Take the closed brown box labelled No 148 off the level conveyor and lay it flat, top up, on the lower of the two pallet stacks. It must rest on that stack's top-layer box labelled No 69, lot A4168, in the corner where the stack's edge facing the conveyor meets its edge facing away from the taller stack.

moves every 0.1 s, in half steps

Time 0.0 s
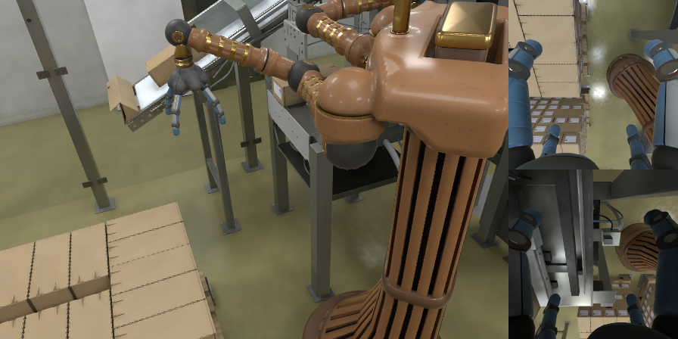C536 R644687683500600500456500410195t500390679i609500679m500609679r391500679e544625661 L435670569500600500544500590195t500610679i610500679m500390679r390500679e529643567

R502498497 L502498497
Ri503500499r497500499
Ri513500494r487500494
Ri523500489r477500489
Ri526500486r474500486
Ri522500486r478500486
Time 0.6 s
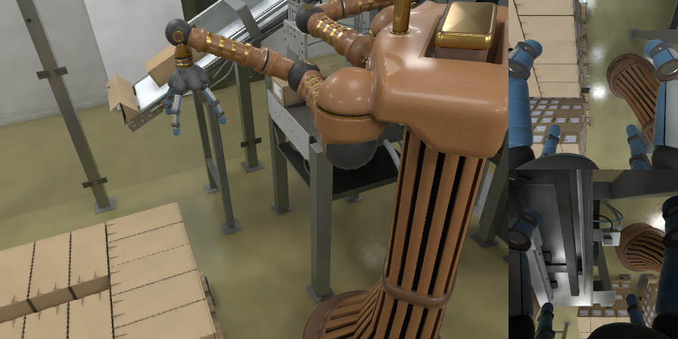C536 R644687683500600500456500410195t500390679i633500667m500609679r367500667e544625661 L435670569500600500544500590195t500610679i610500679m500390679r390500679e529643567

Ri516500488r484500488
hold
R502498497i507499494
Rt500501500i510498492
R491498487t500505500i507498494m500495500 L484498488e487482499
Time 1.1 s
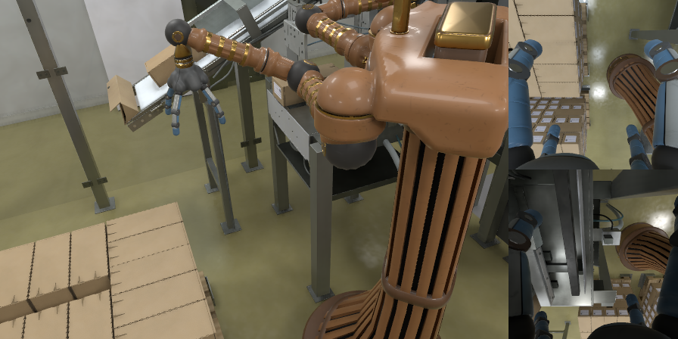C536 R644687683500600500456500410195t500391679i641501662m500609679r355500658e544625661 L434670569500600500544500590195t500610679i610500679m500390679r390500679e530643567

R469498473499496497500 L456498472497500501500e469456497
R439498454497494493500t500505500 L421500452494500501500e447424490
R412498437496492491500t500503500m500496500 L394502435494500501500e427404480
R398498430496492491500t500503500 L381500422494500501500e412398467
R396500429496492491500t500502501i499500501m500494502 L384498414492500502500e404432460
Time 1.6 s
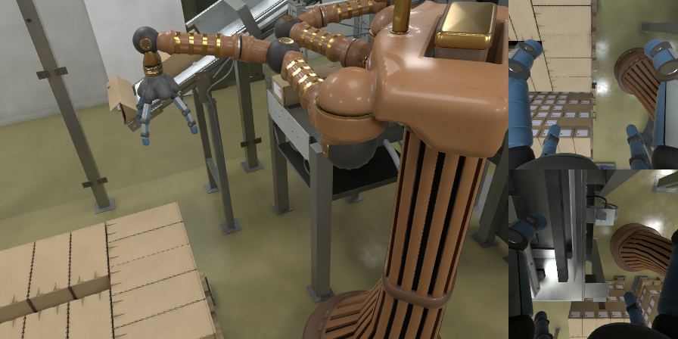C536 R623687669507600498461501408184t500398679i647500657m500602679r355500658e523629647 L409671554501600495544504590195t500610679i610500679m500390679r390500679e514622562

R398500433495492492500t500513503i494500505m500478504r504500504 L393496408492502502500e395478457
R400500437494492491500t500501500i499500501m500497500r500500499 L398500404493502503500e392504453
R399500438494490491500t500509501i496500504m500486501r503500503 L402502397493500503500e394508447
R397498439495490490500t500493498i503500498m500512497r497500498 L406502390493500500500e397510439
R394496439495490490500 L410502384493500500500e398508433
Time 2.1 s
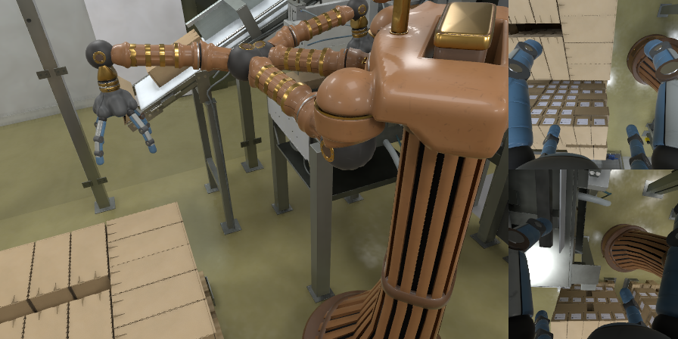C536 R595687653517598496469502405170t500403680i644500659m500592681r356500659e497640612 L381671528502599487545511589195t500610679i610500679m500390679r390500679e485619549

R393496444495490490500 L415506380496500500500e406510428
R394496447493490488500t500498499 L422506377496502500500e407510422
R391494452494490487500i502500498 L428504371494502498500e410510414
R388492457497488486500 L436504367494500498500e412512408
R384492459495486485500 L441506363496500500500e416510404
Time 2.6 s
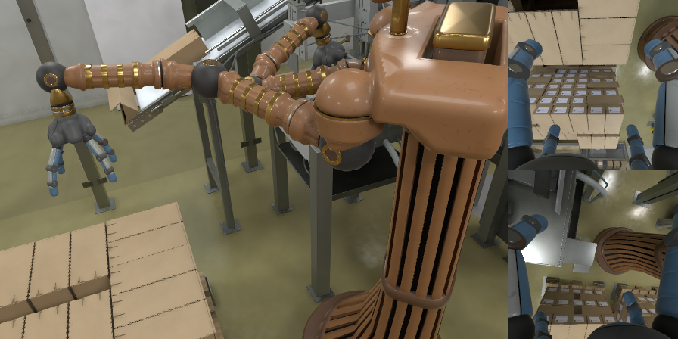C536 R565686640531595496480502402182t500399679i644500660m500601679r354500658e487653568 L360673493505598482546514588195t500610679i610500679m500390679r390500679e461621528

R382490465495486482500e506488357 L448506365496502500500e430508405
R381488474496484483500i503500497e508446368 L459506374497502498500e439510406
R379486485497482482500e513470402 L472504392497500498500e449508416
R381484497498482477500e511486438 L480504412497500498500e461510428
R383484516499480476500e505478465 L488502438e472508444
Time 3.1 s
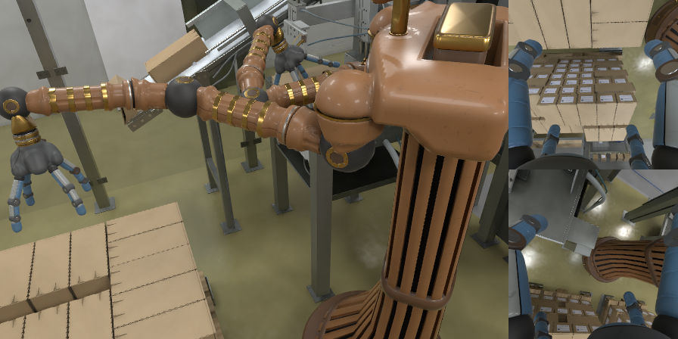C536 R533682635550586500496502400182t500399679i644500660m500601679r354500658e490649537 L350675463508597479547515587195t500610679i610500679m500390679r390500679e446622505

R388480535499478476500 L495500459497500501500e481504462
R397476550502476475500 L500498478
R409476568503476473500
R421476583504476474500 L506496499
R434476596504478474500
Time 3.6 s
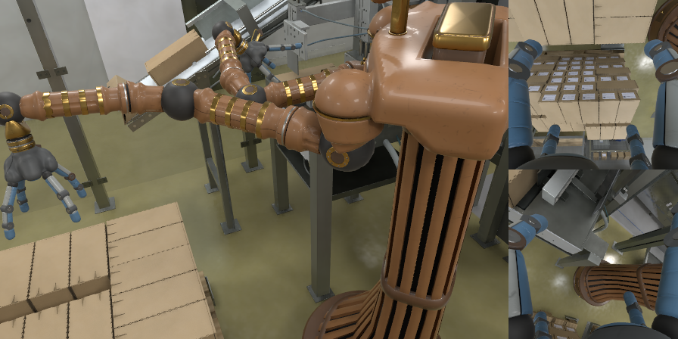C536 R507675653570570515518502402182t500399679i644500660m500601679r354500657e489649543 L349676459508597478547516587195t500610679i610500679m500390679r390500679e444622502

R448476604507478474500
R461478610508478477500
R470480614510478478500
R478480616510478478500
R484484618511478479500
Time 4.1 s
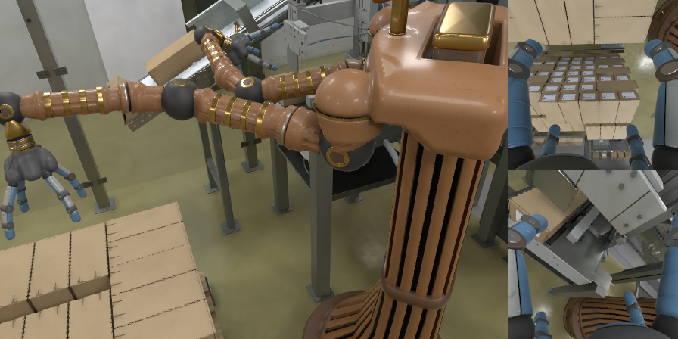C536 R496668683579551533537502407182t500399679i644500660m500601679r354500657e487653566 L349676459508597478547516587195t500610679i610500679m500390679r390500679e444622502

R489486621510478480500
R495486623509482482500
R499488625509486487500
R501492617507490493500
R504494602
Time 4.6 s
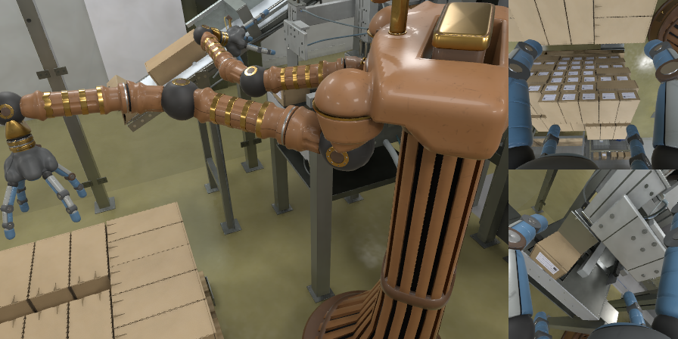C536 R493665715581537546548503412182t500399679i644500660m500601679r354500657e491653591 L349676459508597478547516587195t500610679i610500679m500390679r390500679e444622502

R507494583
R509494560
R510496537
hold
R506498502
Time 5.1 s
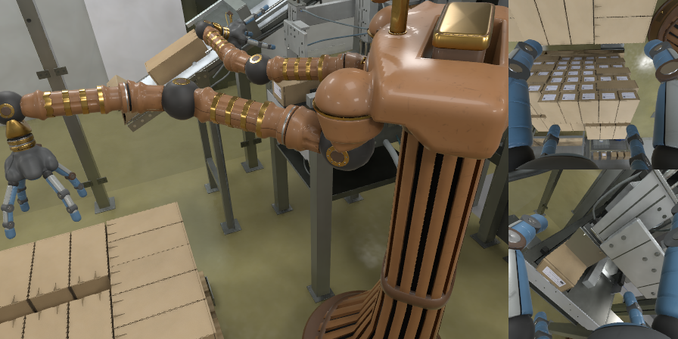C536 R493664726580538546549503413182t500399679i644500660m500601679r354500657e495649606 L349675459508597478547516587195t500610679i610500679m500390679r390500679e444622502

hold
hold
hold
hold
R507498500 L507496500
L508496498
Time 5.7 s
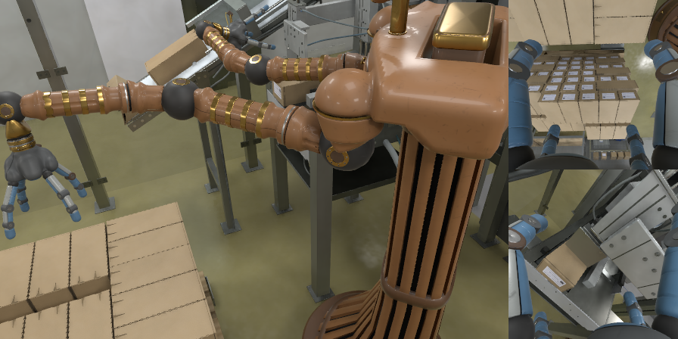C536 R493664726580538547549503413182t500399679i644500660m500601679r354500657e495649606 L349675459508597478547516587195t500610679i610500679m500390679r390500679e445622502

R507498500
R506498499
hold
hold
R504502498 L503502499
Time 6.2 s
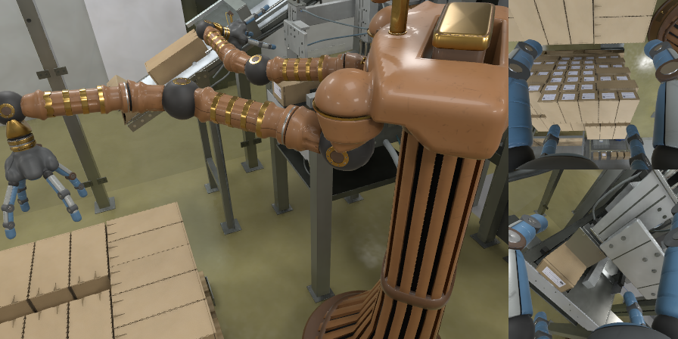C536 R494664726580538547549503413182t500399679i644500660m500601679r354500657e495649606 L350675459508597478547516587195t500610679i610500679m500390679r390500679e445622502

R504510498e505508515 L504510500e492516486
R506520499e506518516 L504520500e492526486
R503528499e506528516 L503528499e492536486
R503536499e506536516 L504536498e492542486
R504546498e506544516 L506546499e494550487
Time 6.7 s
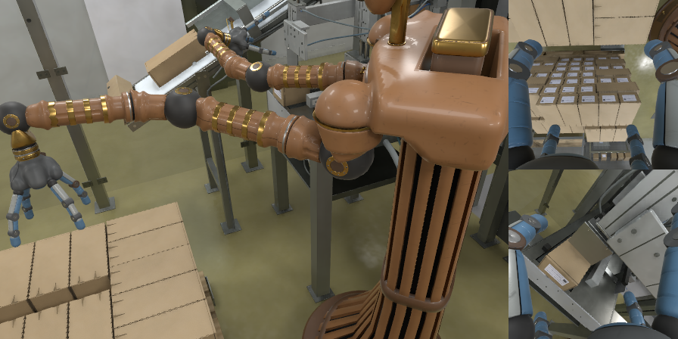C536 R494671726580538547549504413182t500399679i644500660m500601679r354500657e495656606 L350682459508597478547516587195t500610679i610500679m500390679r390500679e445629502

R506552499e506548516 L503550499e493554488
R504548498e506544516 L503548499e493552488
R504542498e506538516 L506542499e494546487
R504538498e505538515 L504538500e494544487
R506542499e506542516 L503540499e492548486
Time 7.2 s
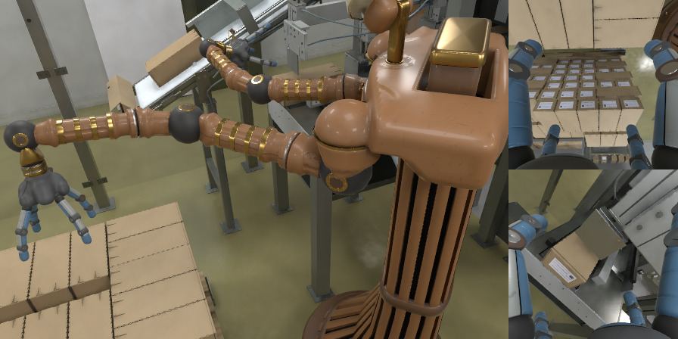C536 R494684726580538547549503413182t500399679i644500660m500601679r354500657e495668606 L350695459508597478547516587195t500610679i610500679m500390679r390500679e445641503

R503538499e506536516 L503536499e492544486
R503538499e506536516 L503538499e494542487
R504536498e505538515 L504536500e494542487
R506540499e505542515 L506538499e494546487
R504542498e505542515 L504540498e494548487
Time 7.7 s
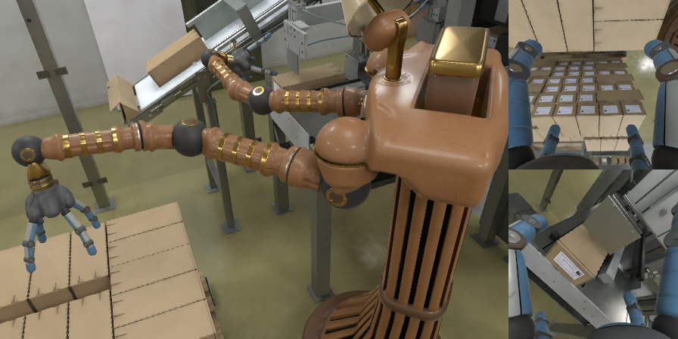C536 R494695726580538547549503413182t500399679i644500660m500601679r354500657e495680606 L350706459508597478547516587195t500610679i610500679m500390679r390500679e445653502

R503544499e506542516 L503544499e492550486
R503546499e506544516 L503546499e494552487
R504544498e505544515 L504544498e493552488
R504542498e506542513 L504542498e493548488
R504536498e506538513 L504536500e494542487
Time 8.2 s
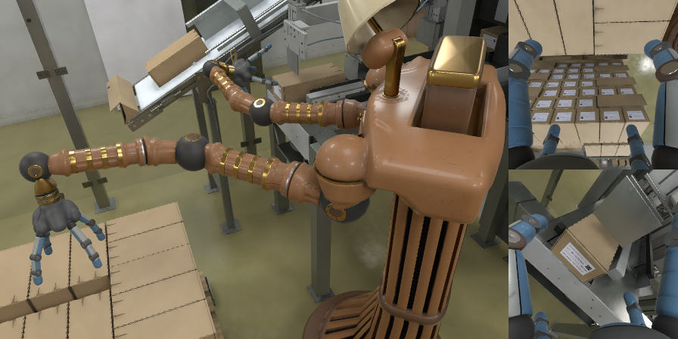C536 R494708726580538547549503413182t500399679i644500660m500601679r354500657e495692606 L350720459508597478547516587195t500610679i610500679m500390679r390500679e445665502

R506538499e505538515 L504538500e494544487
R503540499e505542515 L503540499e494546487
R503542499e506544516 L503542499e494548487
R503544499e506544513 L503542499e494550487
R504544498e506542513 L503542499e496550488
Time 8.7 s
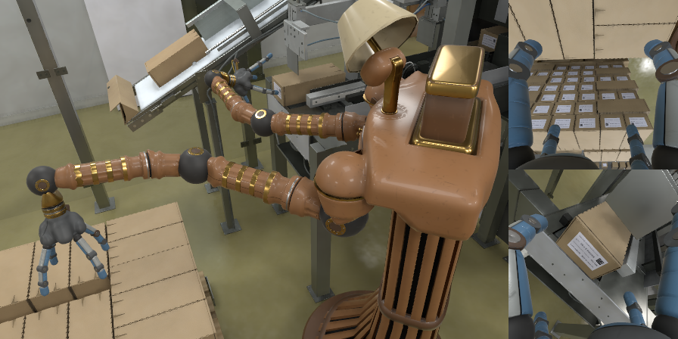C536 R494720726580538547549503413182t500399679i644500660m500601679r354500657e495704606 L350732459508597478547516587195t500610679i610500679m500390679r390500679e445677502

R504538498e506540513 L504538498e494546487
R504528498e505536515 L504528498e494540487
R503520499e505524515 L504520500e494530487
R503510499e505510510 L504510500e493518488
hold
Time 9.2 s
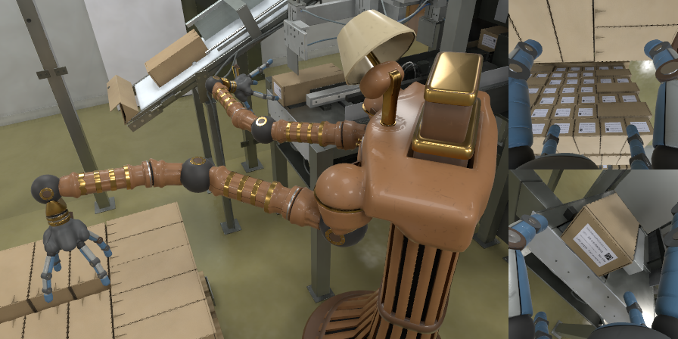C536 R494726726580538547549504413182t500399679i644500660m500601679r354500657e495712606 L350737459508597478547516587195t500610679i610500679m500390679r390500679e445685502

R504500498
hold
hold
hold
R517498514500506500500t500505500i502500498m500496500
R532496528500512500500
